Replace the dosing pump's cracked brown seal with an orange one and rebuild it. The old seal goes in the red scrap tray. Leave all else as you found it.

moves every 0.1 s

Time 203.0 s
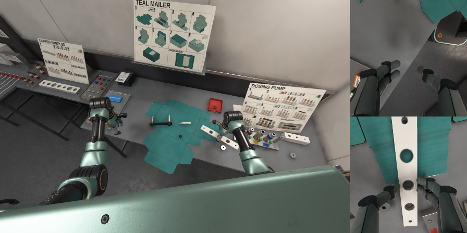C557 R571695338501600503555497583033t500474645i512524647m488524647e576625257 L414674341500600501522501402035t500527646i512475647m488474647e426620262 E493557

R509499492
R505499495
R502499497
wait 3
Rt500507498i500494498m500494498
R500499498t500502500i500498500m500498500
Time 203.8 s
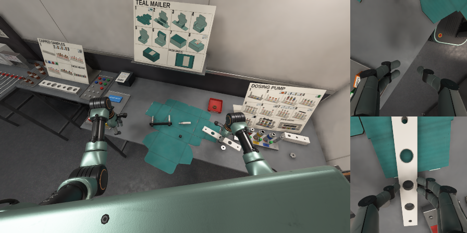C557 R574695336501600503555497583033t500474645i512524647m488524647e579624255 L414674341500600501522501402035t500527646i512475647m488474647e426620262 E493557

R500498498501500501500t500499500i500501500m500501500
R500499498t500498500i500502500m500502500
R500501499t500497500i500503500m500503500
R500502499t500497500i500503500m500503500
R501502500t500498500i500504500m500503500
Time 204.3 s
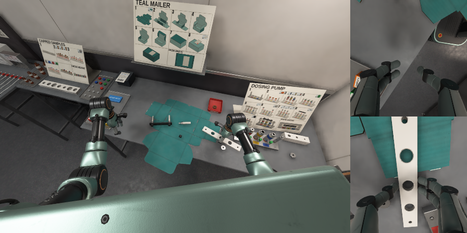C557 R574695336500600504555497583040t500470646i512527647m488527647e579624255 L414674341500600501522501402035t500527646i512475647m488474647e426620262 E493557

R500502500i500502500
R500503500
R500499499
hold
hold
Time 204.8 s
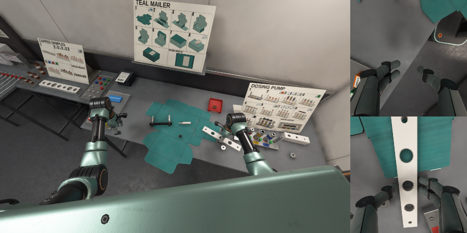C557 R574696336500600503555497583043t500469645i512529647m488529647e579624255 L414674341500600501522501402035t500527646i512475647m488474647e426620262 E493557

hold
hold
hold
Rt500505500i500494500m500494500
hold
Rt500505500i500494500m500494500
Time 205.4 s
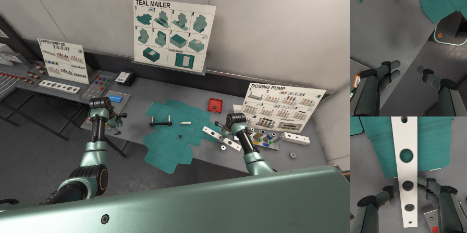C557 R574696336500600504555497583036t500472646i512525647m488525647e579624255 L414674341500600501522501402035t500527646i512475647m488474647e426620262 E493557

Rt500499500i500494500m500494500
R500500500t500506498i500495498m500495498
Rt500516495i500489496m500489496
R500501499t500525491i500484494m500484494
R500501499t500525490i500483494m500483494
Rt500525491
Rt500524491
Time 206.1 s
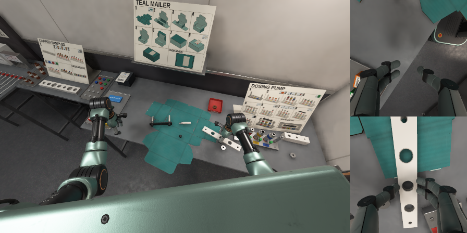C557 R574696336500600503555497583032t500474645i512523646m488523646e579624255 L414674341500600501522501402035t500527646i512475647m488474647e426620262 E493557

R500501500i500482494
hold
R500502500
hold
hold
R500501499
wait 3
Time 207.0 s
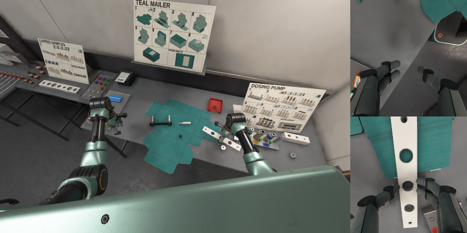C557 R574696336500600503555497583032t500474645i512523646m488523646e579624255 L414674341500600501522501402035t500527646i512475647m488474647e426620262 E493557

R500495500
R500490500
R500486499
R500486498
R500486498
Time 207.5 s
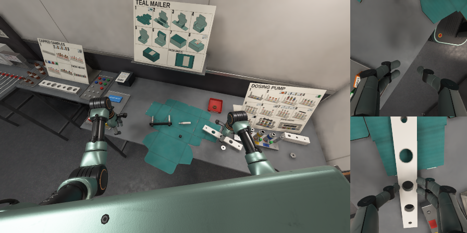C557 R574691336501600504555497583032t500474645i512523646m488523646e580624254 L414674341500600501522501402035t500527646i512475647m488474647e426620262 E493557

R500489499
R500493500
R500496500
hold
hold
hold
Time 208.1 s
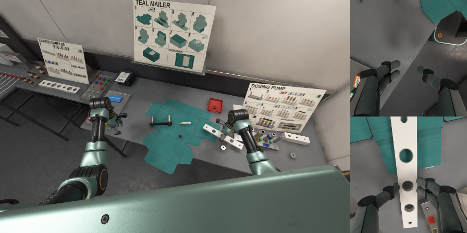C557 R574688336500600504555497583032t500474645i512523646m488523646e581624254 L414674341500600501522501402035t500527646i512475647m488474647e426620262 E493557

R500490499
R500481498
R500475498
R500473498
R501471498
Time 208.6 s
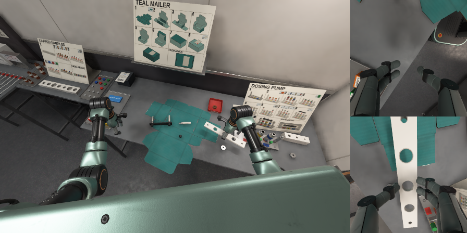C557 R574680336501600504555497583032t500474645i512523646m488523646e585623254 L414674341500600501522501402035t500527646i512475647m488474647e426620262 E493557

R502471497
R507472498500499500500
R515476499500498500500
R525484500500496500500
R534493499499495500500
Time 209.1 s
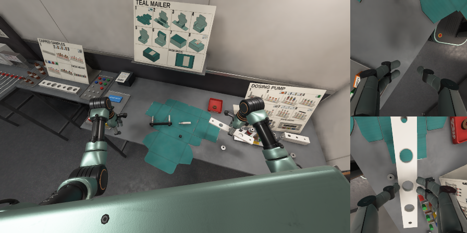C557 R579666335501600504553496585032t500474645i512523646m488523646e596617255 L414674341500600501522501402035t500527646i512475647m488474647e426620262 E493557

R538497499500494500500
R538497499500494500500
R536498499500494500500
R536499499500494499500
R536500499500494499500
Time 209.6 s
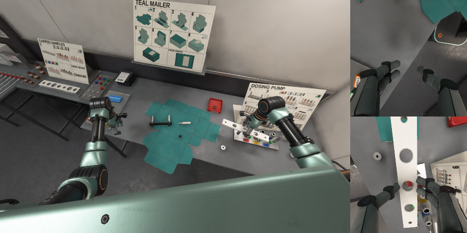C557 R601666336501600503542497591032t500474645i512523646m488523646e613604255 L414674341500600501522501402035t500527646i512475647m488474647e426620262 E493557

R534500498500494499500
R536499498500494499500
R537498498501494499500
R535497499501494499500
R533497500500495499500
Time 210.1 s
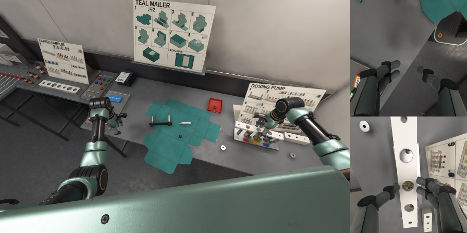C557 R621666335502600504532496595032t500474645i512523646m488523646e622593254 L414674341500600501522501402035t500527646i512475647m488474647e426620262 E493557

R527501501500496500500
R518505499500497500500
R509505498500498499500
hold
hold
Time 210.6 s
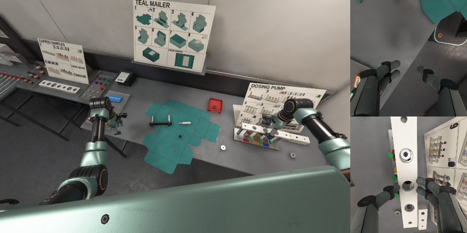C557 R630668336502600503527496596032t500474645i512523646m488523646e622592255 L414674341500600501522501402035t500527646i512475647m488474647e426620262 E493557

R498498499
hold
hold
hold
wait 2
R498497498
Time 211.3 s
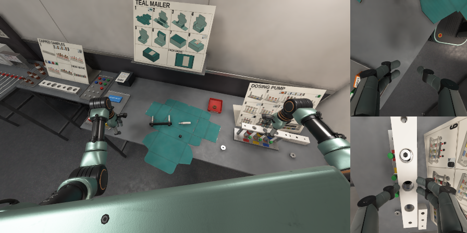C557 R630668336502600503527496596032t500474645i512523646m488523646e622593256 L414674341500600501522501402035t500527646i512475647m488474647e426620262 E493557

hold
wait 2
R499499499
R498499499
R498499499
R498500499
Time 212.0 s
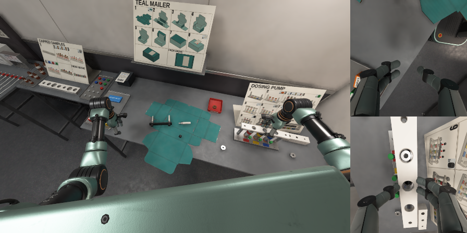C557 R629668336502600503527496596032t500474645i512523646m488523646e622593256 L414674341500600501522501402035t500527646i512475647m488474647e426620262 E493557

R499502499
R499503498
R499503498
R499503499
R499502499
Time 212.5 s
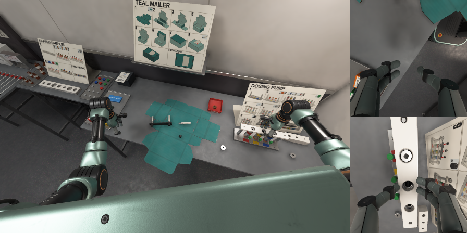C557 R629671336502600503527496596032t500474645i512523646m488523646e620595256 L414674341500600501522501402035t500527646i512475647m488474647e426620262 E493557

R499503498
R499504498
R499504499
R499503499
R499503499
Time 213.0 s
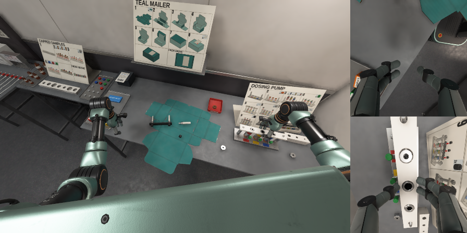C557 R629673336502600503527496596032t500474645i512523646m488523646e619597256 L414674341500600501522501402035t500527646i512475647m488474647e426620262 E493557

R499503499
R499502499
R499501498
hold
hold
R500499499
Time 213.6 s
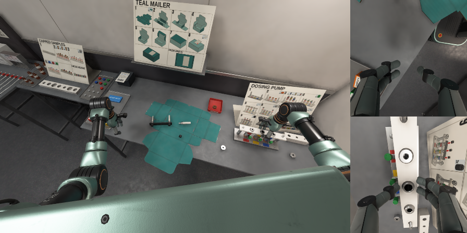C557 R629674336502600503527496596032t500474645i512523646m488523646e618598257 L414674341500600501522501402035t500527646i512475647m488474647e426620262 E493557

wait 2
R499499499
hold
R499500499t500512497i500491498m500491498 L499499496t500506500i500494500m500495500
R500501499t500499500i500499500m500499500 L500498492
Rt500499500i500501500m500502500 L500497489500501500500
R499500499t500498500i500503500m500503500 L500497487
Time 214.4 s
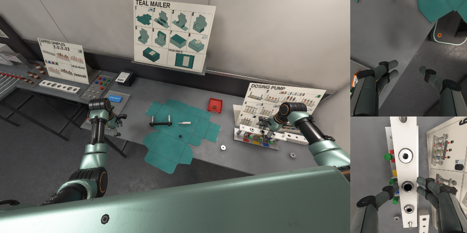C557 R629674336502600504527496596035t500472645i512524647m488524647e618598257 L414674338500600501522501402045t500532646i512470647m488470647e426621260 E493557

R499491499t500497500i500504500m500504500 L501496482500501500500
R500477500t500493500i500509500m500508500 L502495477500502500500m500499499
R491470496500499500500t500493500i500507500 L501495475500502500500
R474473490500496500500t500497500 L501495472500502500500
R458483486500493500500 L501495472500502500500
